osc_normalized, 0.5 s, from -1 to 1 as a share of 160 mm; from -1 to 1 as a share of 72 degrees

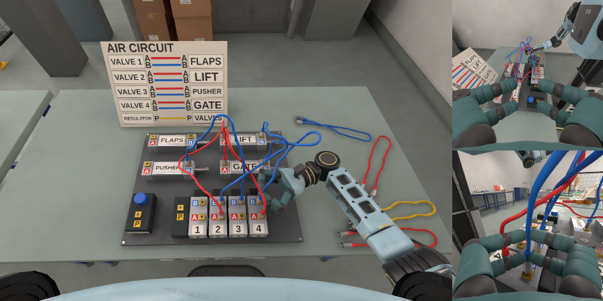R 323 -81 932, -40 91 -6, 92 40 2, 2, tips 19 -8 109, 19 10 109, -19 9 107, -19 -10 106. L 345 418 1222, 9 -94 -34, -99 -10 1, 25, tips 19 21 109, 19 -21 109, -19 -21 109, -19 21 109. Base. Head 0 57. Camera 120 2 1478, 54 0 -84, 0 -100 0

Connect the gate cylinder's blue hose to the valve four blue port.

[-0.004, 0.000, -0.040, 0.000, 0.000, 0.000, 1.00, 0.000, 0.000, 0.000, 0.000, 0.000, 0.000, 0.000, 0.000, 0.000, 0.000, 0.000, 0.000, -0.005, 0.001, 0.001, 0.000, 0.000, 0.000, 0.54, 0.000, 0.000, 0.000, 0.000, 0.000, 0.000, 0.000, 0.000, 0.000, 0.000, 0.000, 0.000, 0.000, 0.000, 0.000, 0.000, 0.000]
